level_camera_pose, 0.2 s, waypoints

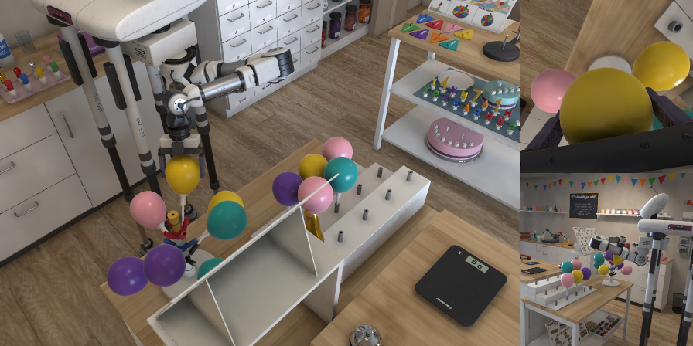R -279 931 962, -2 94 -35, 100 1 -5, 105. Base. Camera 2004, -3 70 72, 100 5 0
R430733491498594465600501495105 B500500500

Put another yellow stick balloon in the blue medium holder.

R430735488499594466600500496100
